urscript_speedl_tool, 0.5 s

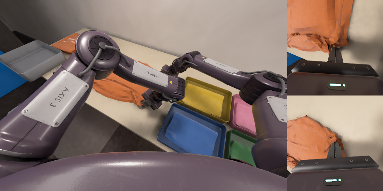R 141 557 556, -32 85 43, 85 45 -27, 2. L 3 557 328, -43 87 26, 62 49 -61, 2. Base. Head 0 55. Camera 597, 0 82 57, 100 0 0

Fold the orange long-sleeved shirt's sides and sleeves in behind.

speedl(in_tool([-0.004, 0.014, 0.017, 0.00, 0.00, 0.00]), a=5) # right
rq_move(254) # right
speedl(in_tool([0.002, 0.016, 0.019, 0.00, 0.00, 0.00]), a=5) # left
rq_move(252) # left
set_base([0.000, 0.000, 0.000])
set_head([0.00, 0.00])
